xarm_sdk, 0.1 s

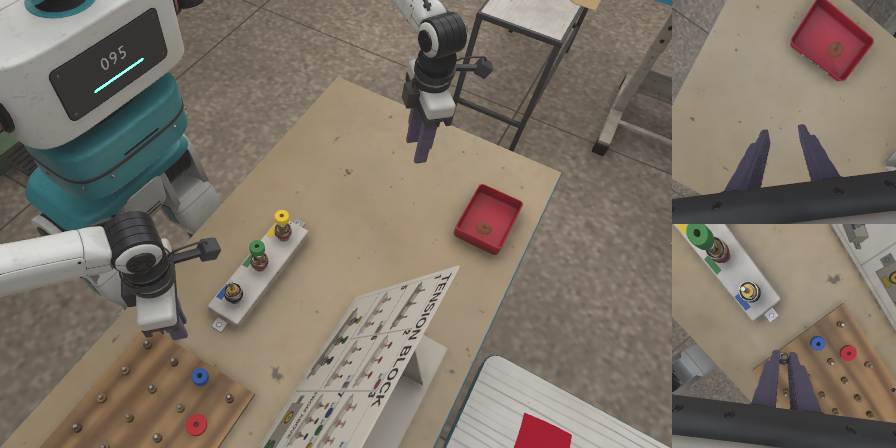R 409 -206 94, 0 0 -100, 75 -66 0, 13. L 534 338 130, 0 0 -100, 73 -68 0, 44. Base. Camera 801 -361 915, -30 48 -83, 82 58 3
right.set_servo_cartesian([409.5, -206.2, 93.7, -179.8, -0.1, 48.5])
right.set_gripper_position(89)
left.set_servo_cartesian([534.3, 338.1, 129.7, 180.0, 0.0, 47.3])
left.set_gripper_position(291)
base.move(0.0, 0.0, 0.0)

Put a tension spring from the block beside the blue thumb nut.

right.set_servo_cartesian([408.1, -228.4, 77.1, -179.9, 0.0, 48.5])
right.set_gripper_position(68)
left.set_servo_cartesian([534.3, 337.9, 129.8, 180.0, 0.0, 47.3])
